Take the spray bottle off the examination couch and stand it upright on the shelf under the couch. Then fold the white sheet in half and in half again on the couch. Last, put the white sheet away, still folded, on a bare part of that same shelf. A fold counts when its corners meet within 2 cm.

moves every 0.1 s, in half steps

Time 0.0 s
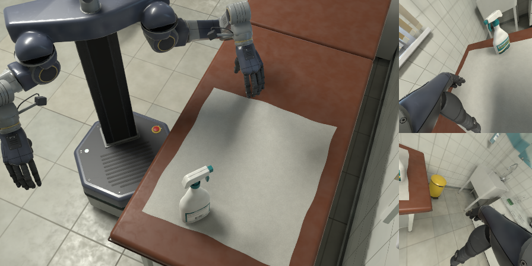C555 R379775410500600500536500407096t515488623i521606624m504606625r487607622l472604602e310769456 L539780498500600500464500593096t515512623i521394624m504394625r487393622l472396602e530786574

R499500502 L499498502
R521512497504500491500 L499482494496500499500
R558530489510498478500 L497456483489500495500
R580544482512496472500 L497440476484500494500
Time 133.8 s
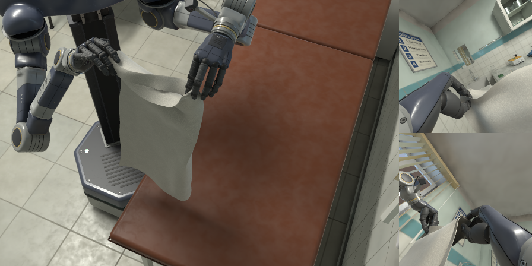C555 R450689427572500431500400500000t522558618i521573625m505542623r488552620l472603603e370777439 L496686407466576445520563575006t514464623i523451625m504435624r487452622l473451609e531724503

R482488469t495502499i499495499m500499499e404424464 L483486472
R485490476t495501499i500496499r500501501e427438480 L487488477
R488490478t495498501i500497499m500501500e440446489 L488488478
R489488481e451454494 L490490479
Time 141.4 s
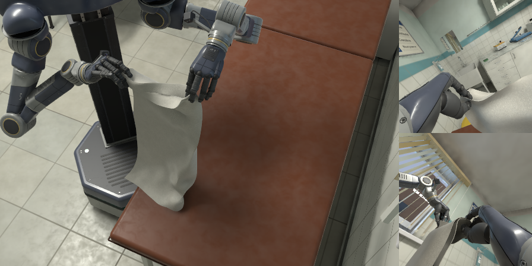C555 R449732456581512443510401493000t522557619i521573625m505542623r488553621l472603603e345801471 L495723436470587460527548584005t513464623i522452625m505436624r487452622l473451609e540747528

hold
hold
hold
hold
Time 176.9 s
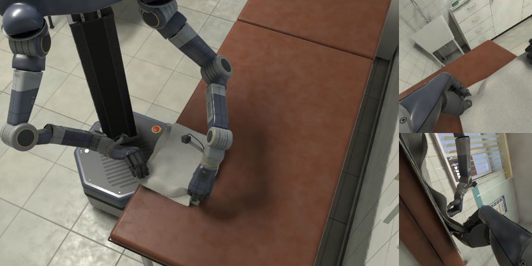C555 R452837441555540427559419501000t515538625i521552626m503547625r487547622l472549610e356787448 L496838422487599505537500593000t516463625i522447626m504449625r487452622l472451610e516789520

hold
hold
hold
R502488508501500498500 L501486506
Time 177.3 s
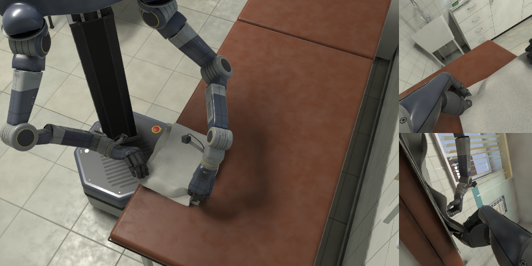C555 R452836441555540427559419501000t515538625i521552626m503547625r487547622l472549610e356787448 L496837422487599505537500593000t515463625i522447626m503449625r487452622l472451610e516789520

R504474515 L504472512
R505468518501500498500 L507466514
R505468518502500497500 L506464516e515488510
R505468518 L504464515
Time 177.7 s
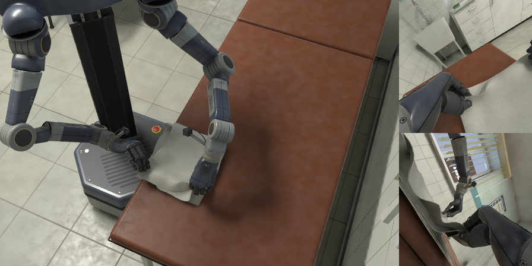C555 R454830444556540427558418499000t515538625i521552626m503547625r487547622l472549610e355786447 L498830425487599505537500593000t515463625i522447626m503449625r487452622l472451610e519788522

R506470516501500498500e502494494 L505468513
R503482509501500498500 L502480508
R499494504
hold
hold
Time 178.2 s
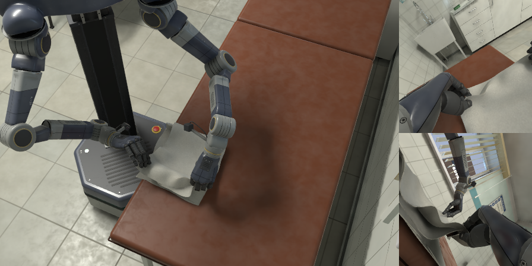C555 R454827446556540428557418499000t515538625i521552626m503547625r487547622l472549610e355785447 L498827426487599505537500593000t515463625i522447626m503449625r487452622l472451610e520787523

hold
hold
R501500503
hold
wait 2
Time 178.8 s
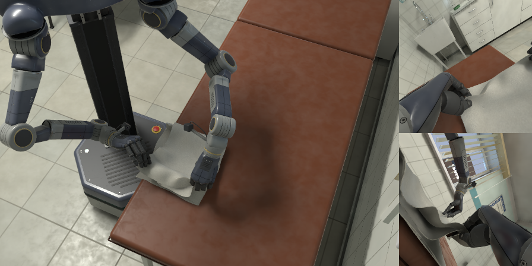C555 R455827446556540428557418499000t515538625i521552626m503547625r487547622l472549610e355786447 L498827426487599505537500593000t515463625i522447626m503449625r487452622l472451610e520787523

R505480521503498499500 L507478519
R514460543504496498500 L515456539
R521446558505496496500 L520442552
R526438566508496496500e516510506 L524434557
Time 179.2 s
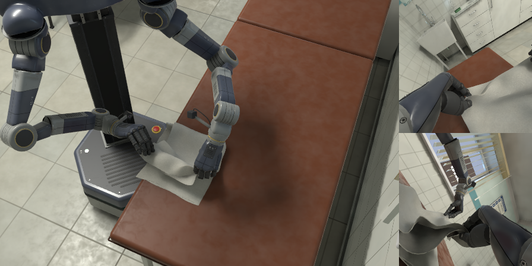C555 R458818456559542431556417497000t515538625i521552626m503547625r487547622l472549610e356787448 L502817435487599505537500593000t515463625i522447626m503449625r487452622l472451610e522787529

R527436567508494496500 L526430558
R527438567507494493500 L525432560e520480538
R526440568507494493500 L525436563e519480539
R526442573509494494500 L526438566e515482542
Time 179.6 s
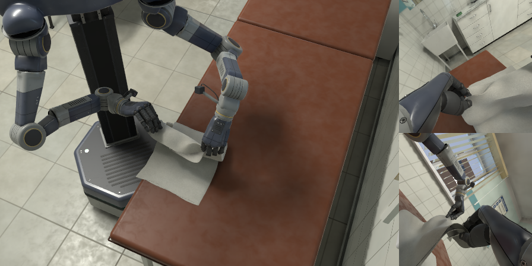C555 R465804471563544436553415494000t515538625i521552626m503547625r487547622l472549610e361791451 L508803448488599505537500593000t515463625i522447626m503449625r487452622l472451610e526783538

R529446575511496495500 L528440569
R531448576509496494500 L530442573
R530450578509496494500 L530446573
R526456573509496494500 L526450568
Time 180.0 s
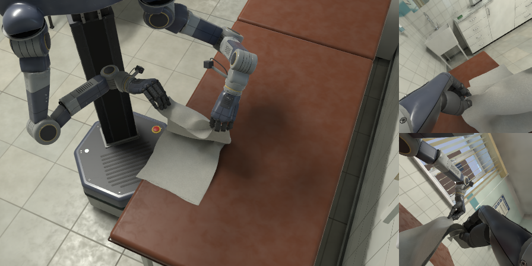C555 R472793488566546441550414489000t515538625i521553626m503547625r487547622l472549610e368801464 L515791464487599505537500593000t515463625i522447626m503449625r487452622l472451610e527780549

R516484547506496494500 L518476546
R505514521503498495500 L505508518
R494536494501500498500 L495534489
R485550476499502502500e497484464 L487548472e490516491
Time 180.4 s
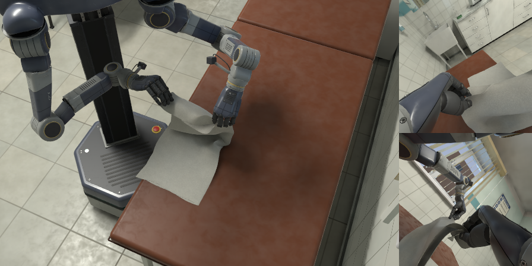C555 R473798491567546442548413487000t515538625i521553626m503547625r487547622l472549610e369804470 L516794466487599505537500593000t515463625i522447626m503449625r487452622l472451610e526782552

R482554466497504501500 L484552467
R481554463497504501500 L483552464
R477552458496504502500 L479552457
R475552452495504504500 L474554449
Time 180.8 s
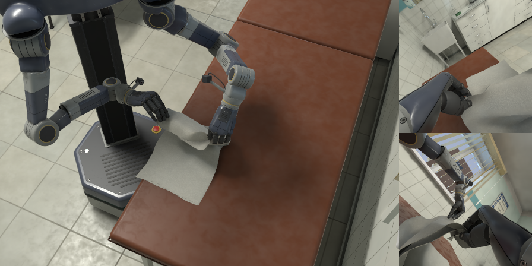C555 R469810482565545439549413489000t515538625i521553626m503547625r487547622l472549610e367800462 L512806457487599506537500593000t515463625i522447626m503449625r487452622l472451610e523786548

R474550446495504504500 L473554443
R472550445495504504500 L474552442
R474550446495504504500 L475552444e494506462
R474548449493504503500 L475552447e495504465
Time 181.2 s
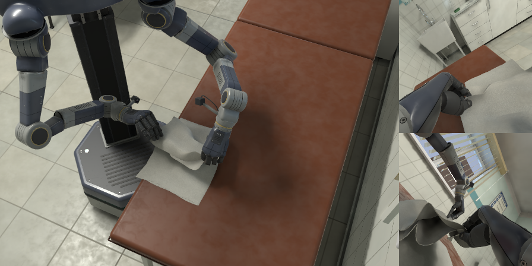C555 R464821469563544435551414491000t515538625i521553626m503547625r487547622l472549610e363795455 L507819444487599506538499593000t515463625i522447626m503449625r487452622l472451610e521788539

R476544453493504503500 L478548451
R479542457495504504500e496490488 L477544455
R479540459495504504500 L477542458
R481538463495504504500 L481540461
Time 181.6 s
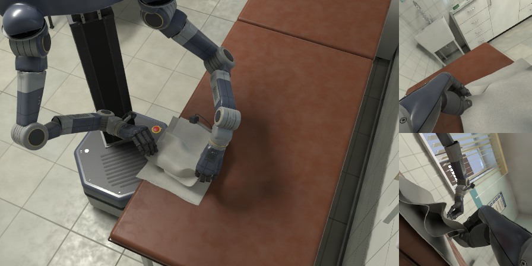C555 R459830459560542432552415493000t515538625i521553626m503547625r487547622l472549610e362793452 L502829434487599506537499593000t515463625i522447626m503449625r487452622l472451610e519790531

R483530472496502502500 L485530468
R486522481497502501500 L488522478
R491516484497502501500 L492518483
R493516486 L493516486
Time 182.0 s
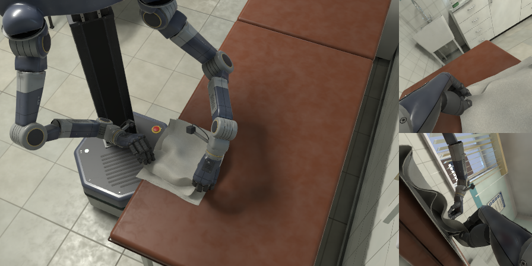C555 R457835454559541430553415495000t515539625i521553626m503547625r487547622l472549610e361793452 L500834429487599506537500593000t515463625i522447626m503449626r487452622l472451610e518790526

R493516486499500502500 L492518487
R492516487 L493518488
R494510494 L496510492
R498504499
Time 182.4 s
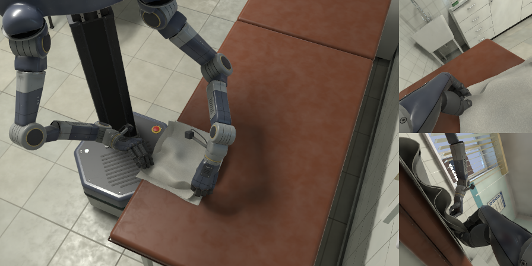C555 R455838452559541430553415495000t515539625i521553626m503547625r487547622l472549610e360792452 L499837426487599506537500593000t515463625i522447626m503449626r487452622l472451610e516791524

hold
hold
R496500495
R492500490
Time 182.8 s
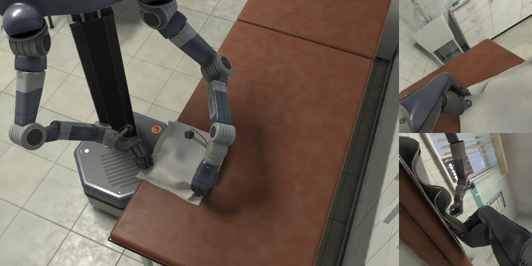C555 R455838451559541430553415495000t515539625i521553626m503547625r487547622l472549610e360792452 L499837426487599505537500593000t515463625i522447626m503449626r487452622l472451610e516791524

R492500487
R492500487e501492491
R492498487
R493498488
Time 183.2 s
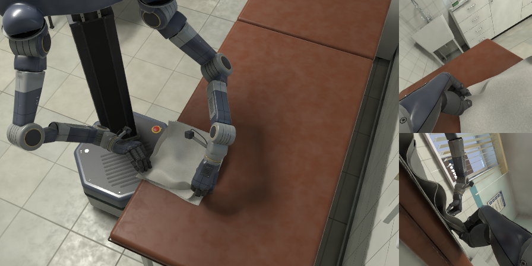C555 R454838448559541430553415495000t515539625i521553626m503547625r487547622l472549610e360790450 L499837426487599505537500593000t515463625i522447626m503449626r487452622l472451610e516791524

R494500494
hold
hold
hold
hold
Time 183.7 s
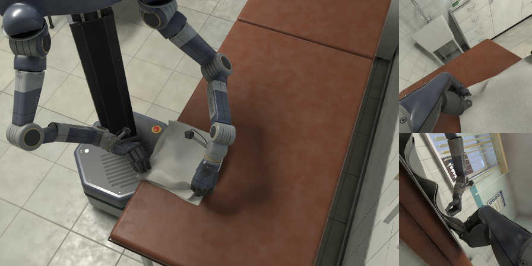C555 R453838448559541430553415495000t515539625i521553626m503547625r487547622l472549610e359790450 L499837426487599505537500593000t515463625i522447626m503449626r487452622l472451610e516791524

R499488502t504535482m502491495 L499496502
R499480502t503525488i499486494m501498497r500505500l499505500 L497492501t502476489i498512495m502502497r500494500l499494501
R497484501t501504497i500502499m501511501r500510500l499511501 Lt500499498i499494500m501489500r499485500l498485501
Rt500489499i500513499m500517500r500521502l499518501 L500496500t500514500i499482499m501480501r499477500l499478500
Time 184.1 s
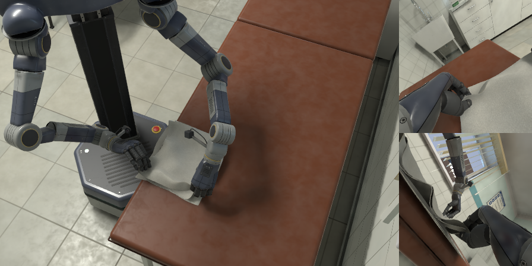C555 R453836448558541430553416495000t516540623i521556626m504553625r487555622l471556610e358789449 L499836426487599505537500593003t516462623i522444626m504443625r486442622l471441611e517791524

Rt499486500i499511498m501515500r500515500l501515500 Lt499519501i499483500m500484500r500483500l501482499
Rt499485501i500513499m501511500r500509499 Lt499518500i499484498m500486499r501489499
Rt500494501i500506500l501504499 Lt500507500i499494499m500495499l502495499
Ri500502500m500502500l500502499 Lt500501500i500499500
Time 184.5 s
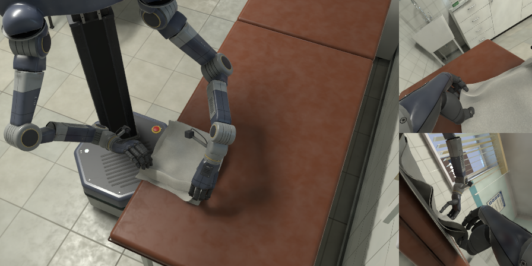C555 R453836448558541430553416495028t515525624i521568625m504567625r487567622l473569610e358789449 L499836426487599505537500593039t515480624i521427625m504427625r487427621l472426609e517790524

Rt500501500i500499500 Lm500501500
Lt500499500
Lt500499500
hold
R499500502500502500500 L499496502
R489500505502510497500 L497478501
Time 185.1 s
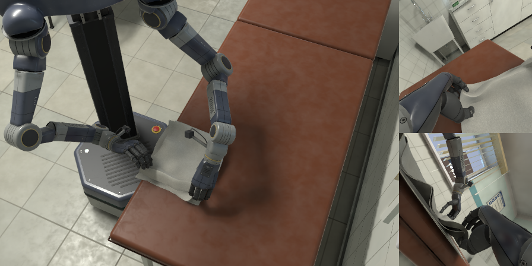C555 R453836448558541430553416494026t515526624i521567625m504567625r487568622l472570609e358789449 L499836426487599505537500593036t515479624i521428626m504427625r487427621l473425609e517790524

R479498510506520494500 L497458498
R475498512507524493500 L496450499e517480492
R473500511508526491500 L489450505e517482497
R472502513512528486500 L482450517500496500500e512490508
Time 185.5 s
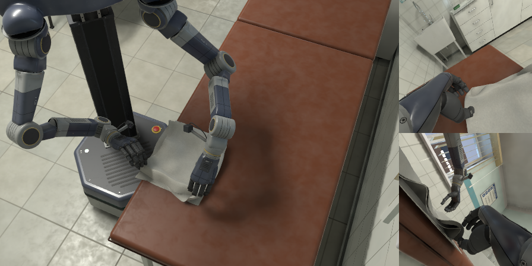C555 R448836450548543423547414481026t515526624i521567625m504567625r487568622l472570609e356795456 L498827426487599505537500593036t515479624i521428626m504427625r487427621l473425609e520787523

R471504514514528483500 L475450526500492500500
R468506515515526481500 L468452534500492500500
R468510515515524481500 L460456538500492500500
R469514513512520482500 L453464541502490501500
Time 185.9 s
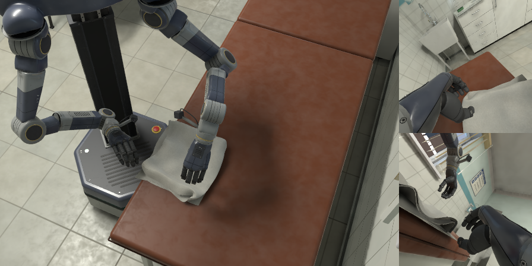C555 R441837453538546420529411463026t515526624i521567625m504567625r487568622l472570609e355801466 L491816433487599504531500595036t515479624i521428626m504427625r487427621l473425609e520788528

R473516511510514485500 L452472542502488501500
R484510509507508490500 L469484528500492500500
hold
L497500501
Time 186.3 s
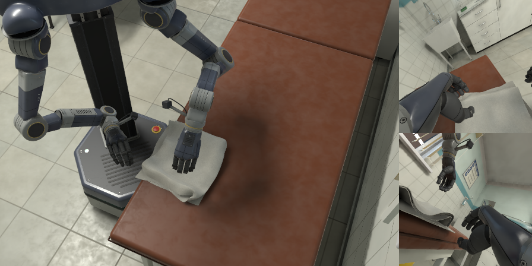C555 R437840454537547419519412457026t515526624i521567625m504567625r487568622l472570609e355803470 L485812439487599503526500597036t515479624i521428626m504427625r487427621l473425609e518791531

hold
hold
hold
R506492502498498499500t500491500i500509500m500509500r500510500l500509500
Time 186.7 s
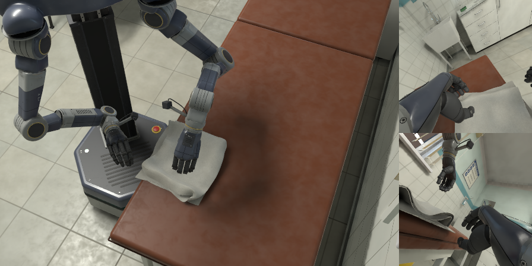C555 R438840454536547419519412457027t515526624i521568625m504567625r487568622l472570609e355803470 L484812438487599503526500597036t515479624i521428626m504427625r487427621l473425609e518790531

R513486502497494498500t500488500i500512500m500512500r500511500l500512500
R516486501497492498500r500510500
R516486501496492499500e508496488
R516484501496494499500e509496490
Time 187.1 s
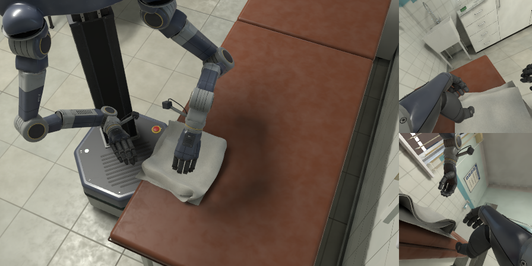C555 R442836454541544420520410461049t515515624i521579625m504579625r487579622l472581609e356803468 L485813438487599504526500597036t515479624i521428626m504427625r487427621l473425609e518790531

R518484502497494498500
R518486502497492498500
R517486500497492498500
R519490496497488498500
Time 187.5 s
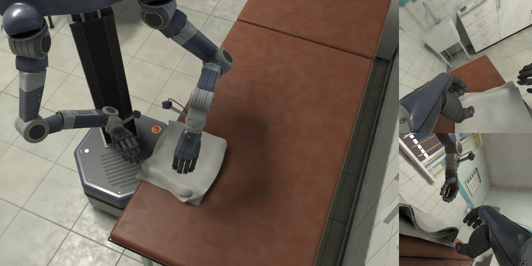C555 R446833454546542422521409464050t515514624i521579625m504579625r487580622l472581609e357802467 L485813438487599503526500597036t515479624i521428626m504427625r487427621l473425609e518790531

R521494495498484499500
R523498491498482499500
R524498490498482499500 L499498502
R522500488500482500500
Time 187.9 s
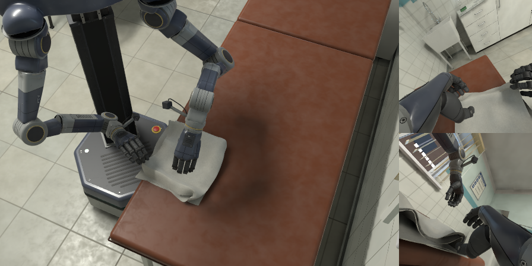C555 R452833452556540428525409468050t515514624i521579625m504579625r487580622l472581609e358800462 L485812438487599504526500597036t515479624i521428626m504427625r487427621l473425609e518790531

R521500490500482500500
R522498488500484500500
R522498488501484498500
R522498488501486498500
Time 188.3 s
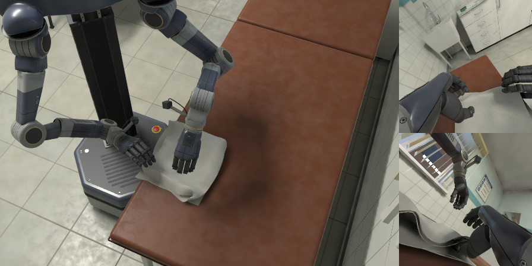C555 R457833449565541436529409471050t515514624i521579625m504579625r487580622l472581609e358796458 L485812438487599504526500597036t515479624i521428626m504427625r487427621l473425609e518790531

R521498490500486500500
R512498493
hold
hold
hold
